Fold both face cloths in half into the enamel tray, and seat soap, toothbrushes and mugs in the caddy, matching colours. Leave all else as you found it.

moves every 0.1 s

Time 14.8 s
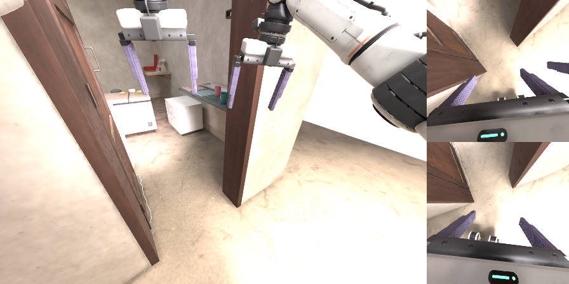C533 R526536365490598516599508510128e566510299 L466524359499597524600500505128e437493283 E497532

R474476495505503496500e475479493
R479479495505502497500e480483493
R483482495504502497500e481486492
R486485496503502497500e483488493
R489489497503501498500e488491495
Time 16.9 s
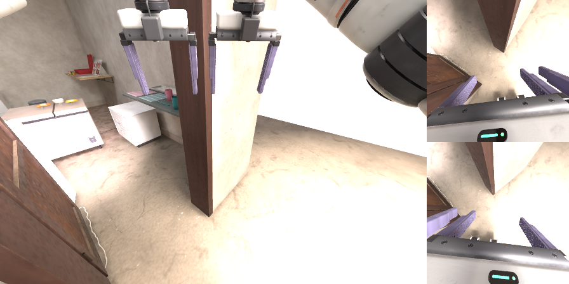C533 R514525362498597524600501506128e553499293 L467525359498597524600500505128e437493283 E497532

B510500510
B520500515
B529501520
B537501525
R498500500 L498500501 B544501530
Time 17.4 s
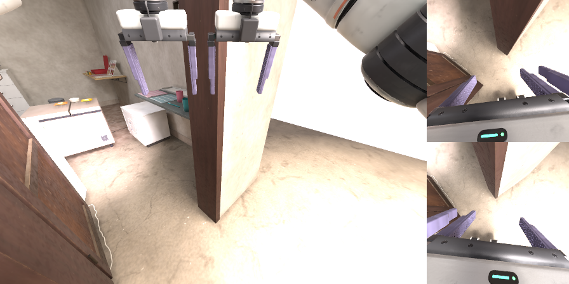C532 R514524362498597525600500506128e553499291 L466524359499597525600500505128e437493281 E497532

B550501535
B555502539
B560503543
B563503545
B566503547
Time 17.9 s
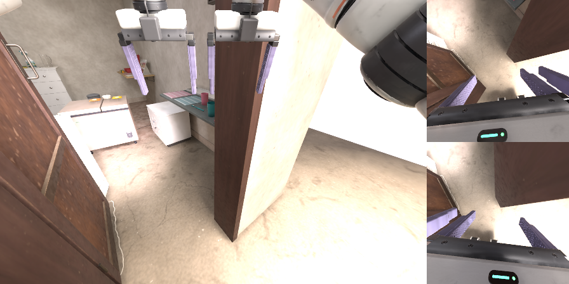C533 R514524362498597525600500506128e553499289 L466524359499597524600500505128e438493280 E497532

B567503548
B568503548
B567503548
B566503548
B563503546
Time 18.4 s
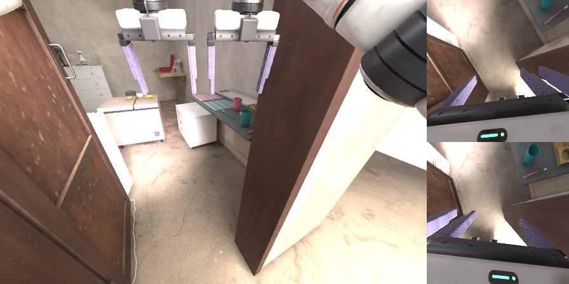C533 R514524362499597524600500505128e553499289 L466524359499597524600500505128e438493280 E497532

B560502543
L500500499 B556502539
B550502536
B544501532
B537501527
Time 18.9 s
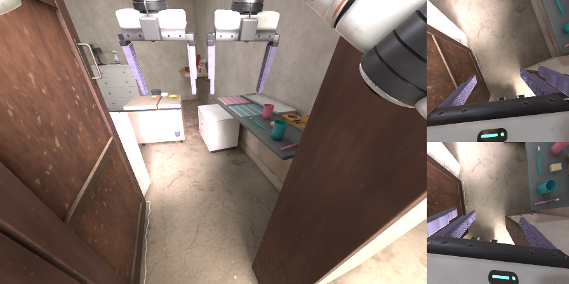C533 R514524362499597524600500506128e553499291 L466524359499597524600500505128e437493281 E497532

B530500521
B522500516
R501499499 L502499499 B514500510
R501499499 B506500504
hold
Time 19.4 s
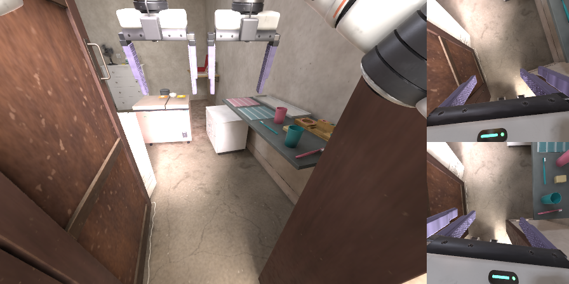C533 R514524362499597524600500506128e552499294 L466524359499597524600500505128e437493283 E497532

hold
hold
hold
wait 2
R500499500 L500499500
R500495500e500495500 L500495500e500495500
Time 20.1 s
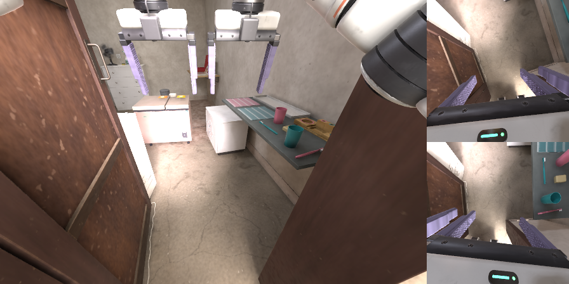C533 R514524362498597525600500505128e552499294 L466524359499597524600500505128e437493283 E497532

R500489500e501489500 L500489500e499489500
R500483500e501483500 L500484500e499483500
R500479500e498480500 L500480500e502480500
R499475500e494477498 L500475500e506480500
R500476500e495477498 L500475500e506480500
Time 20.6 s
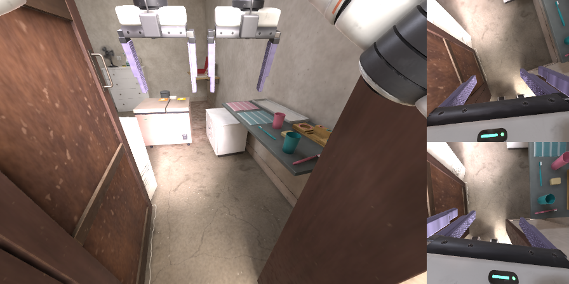C533 R514523362498597525600500506128e551499293 L466523359499597524600500505128e438493283 E497532

R500479500e499479500 L500479500e502480500
R500481500e500481500 L501480500e500480500
R500480500e500481500 L500480500e500481500
R500481500e501481500 L500481500e499481500
R500481500e501481500 L500481500e500481500
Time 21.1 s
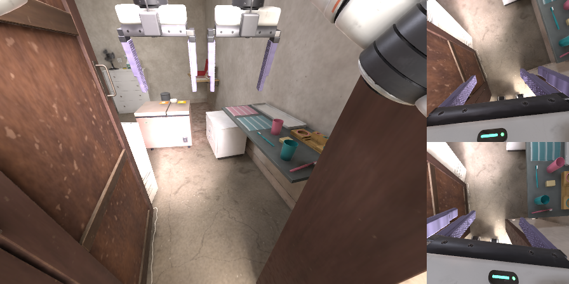C533 R514523362498597525600500506128e550498293 L466523359499597524600500505128e439493283 E497532

R500480501e499480500 L500481501e501481500
R500480500e499480500 L500480500e500480500
R500480500e501480500 L500480500e500480500
R500481500e502481501 L500481500e499480500
R500481500e501481501 L500481500e499480500
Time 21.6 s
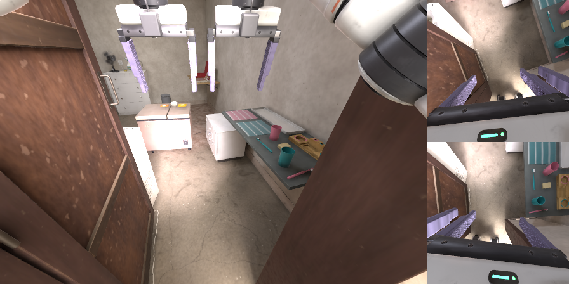C533 R514523362498597525600500506128e550500293 L466523359499597524600500505128e439494283 E497532

R500481500e500480500 L500480500e500480500
R500481500e501480500 L500480500e500480500
R500481500e502481501 L500482500e498480500
R500484500e505483502 L500485500e494480500
R500490500e507487503 L500490500e493484500
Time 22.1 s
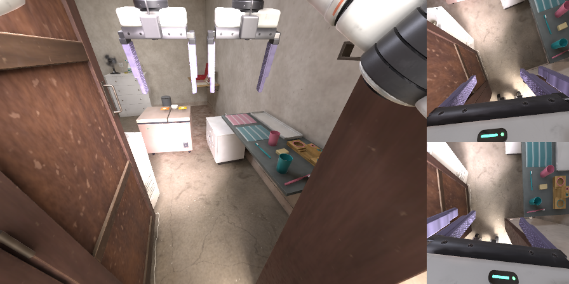C533 R514523362499597525600500506128e551499293 L466524359499597524600500505128e438493283 E497532

R500496501e504494501 L500495500e496492500
hold
hold
hold
hold
hold
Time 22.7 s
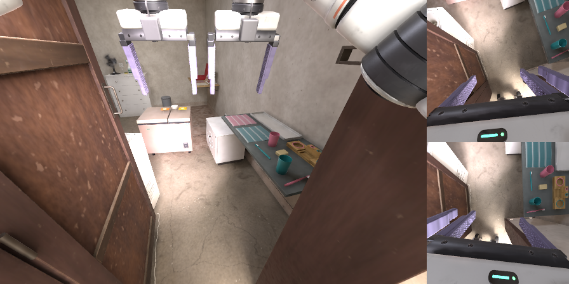C533 R514524362498597525600500506128e552499294 L466524359499597524600500505128e436493283 E497532

B507500504
B522500510
B537501517
B548501523
B553501525
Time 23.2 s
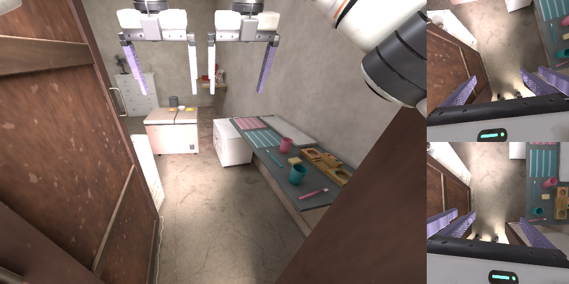C533 R514525362498597525600500506128e553499290 L466524359499597525600500505128e437493280 E497532

L499500500 B551501524
B542501520
L501499499 B529500514
B513500506
B504500501
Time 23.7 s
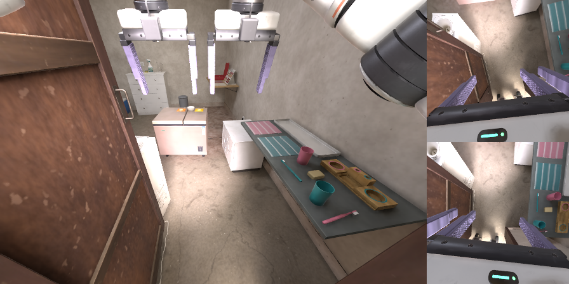C533 R514525362499597524600500505128e552499293 L467525359499597524600500505128e437493282 E497532

B506500499
B514500500
B522500500
B529500500
B536500500
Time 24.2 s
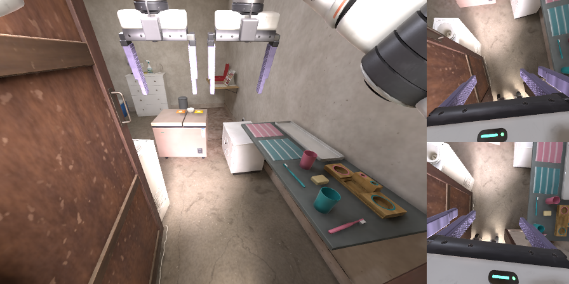C533 R514524362498597525600500506128e552499294 L467524359499597525600500505128e437493283 E497532

B542500500
R500501501 B547500499
B551500499
B555500499
B559500500
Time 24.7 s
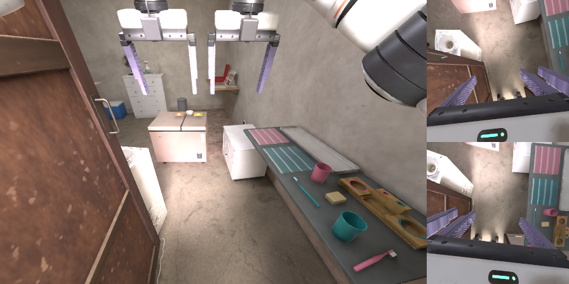C532 R514524362498597525600500506128e552499291 L467524359499597525600500505128e437493280 E497532

B563500500
B566500499
B568500499
B569500500
B569500500
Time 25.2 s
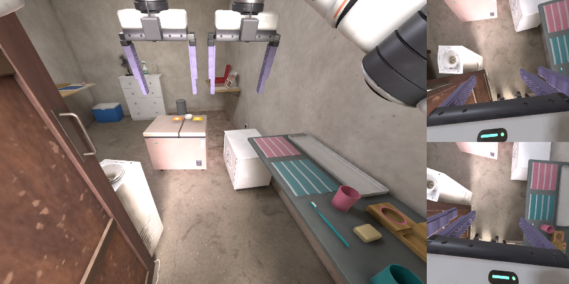C533 R514524362498597525600500506128e552499290 L467524359499597524600500505128e437493279 E497532

B569500499
B569500499
B569500499
B567500499
B564500500
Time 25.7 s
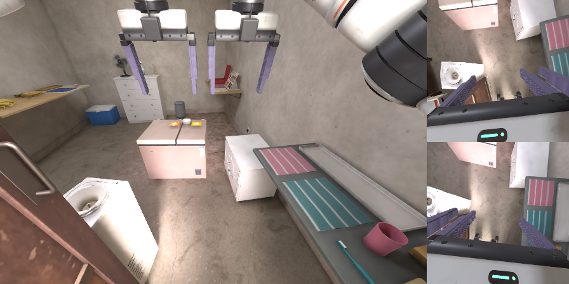C533 R514524362498597525600500506128e552499293 L467524359499597524600500505128e437493283 E497532

L500500499 B560500500
B556500499
B552500499
B548500500
B542500500
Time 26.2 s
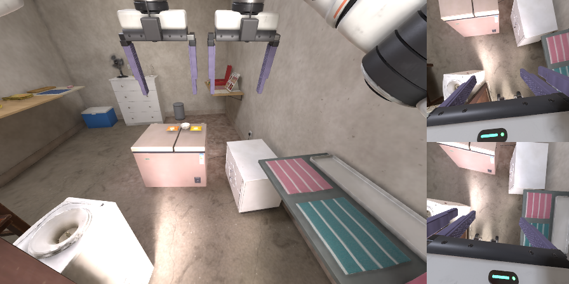C533 R514525362498597524600500506128e552499291 L467525359499597524600500505128e437493280 E497532

B536500500
B530500500
B524500499
B518500499
B511500500
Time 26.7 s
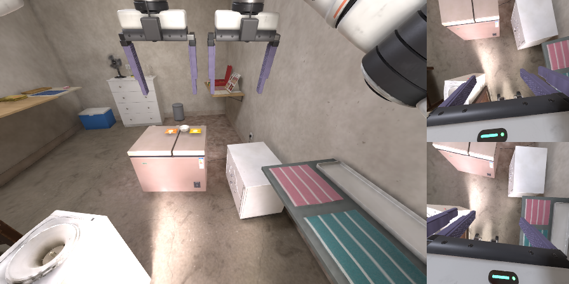C533 R514525362498597524600500506128e552499293 L467525359499597524600500505128e437493282 E497532

B505500500
B506500493
B516500481
B529499468
R502503505 B540498457
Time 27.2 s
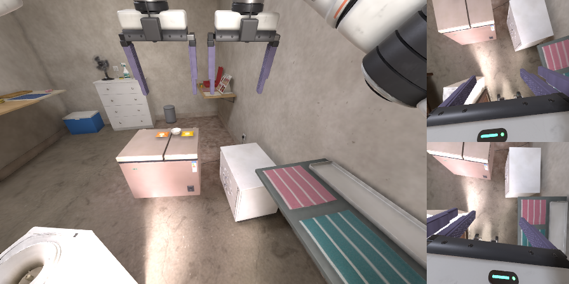C532 R514524362499597525600500506128e551499293 L467524359499597525600500505128e436493280 E497532

L502502503 B549498447
R502500500 B556497439
B561496433
R502501501 B563496430
B562496430
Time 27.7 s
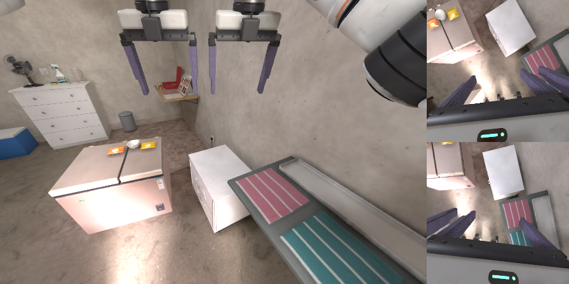C533 R515525362498597525600500505128e551499291 L467525359499597524600500505128e435493277 E497532

L501500500 B560496433
L501499499 B556497438
B549497445
B540498455
R499499498 B531499466
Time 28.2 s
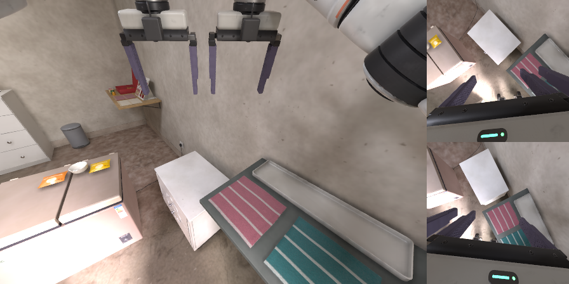C533 R515525362498597524600501506128e552499292 L467525359499597524600500505128e436493280 E497532

L499498498 B520500478
B508500490
R498499498 L498499498 B502500494
B502500487
B505500475
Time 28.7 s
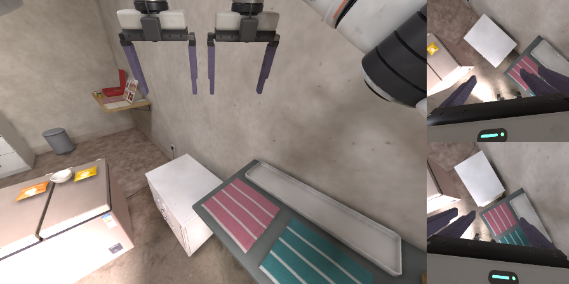C532 R514524362499597525600500506128e552500295 L466524359499597525600500505128e436493283 E497532

R503501502 L502501502 B509500465
B512500456
B513499447
R500500500 L501500500 B515499439
B516499434
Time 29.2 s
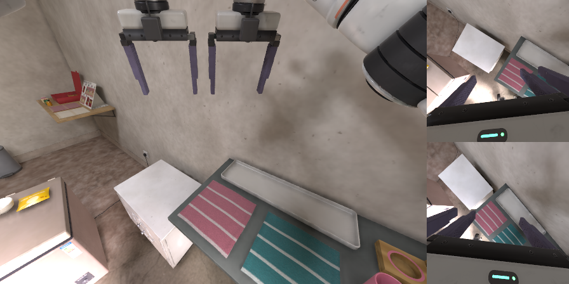C532 R514524362498597525600500506128e551499294 L467524359499597524600500505128e435493281 E497532

B517499429
R501500500 B518499426
L501500500 B518499424
B518499423
B518498424
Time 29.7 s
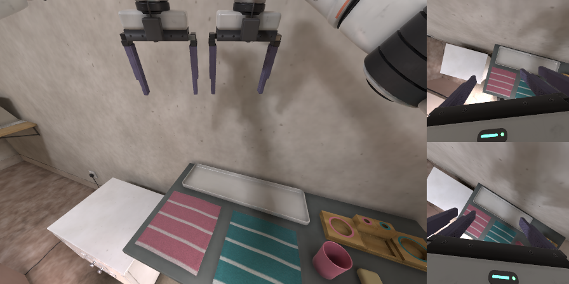C533 R515524362498597525600500506128e553499294 L467525359499597524600500505128e438493283 E497532

B517498427
B516499431
B515500437
B514499444
B512499451
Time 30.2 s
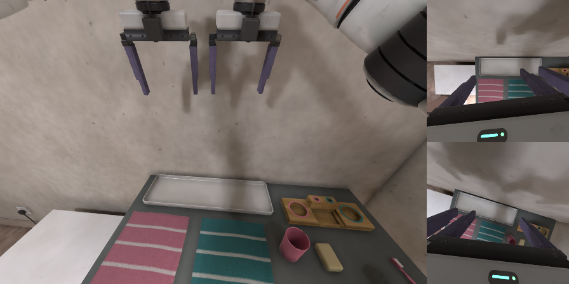C533 R515524362498597525600500506128e552499294 L467525359499597524600500505128e436493281 E497532

R499500500 L499499500 B509500460
B507500470
B505500480
L499500500 B502500490
R499500500 L499501500
